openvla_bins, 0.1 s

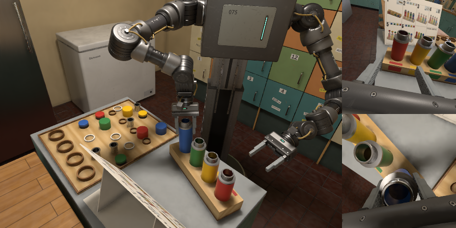R 63 73 991, 3 96 28, -100 2 6, 60. L 331 172 857, -84 53 -15, -46 -52 72, 74. Base. Camera 1550, 3 -82 -57

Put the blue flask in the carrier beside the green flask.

129 132 131 128 126 130 115 128 128 128 128 128 128 172 128 128 128
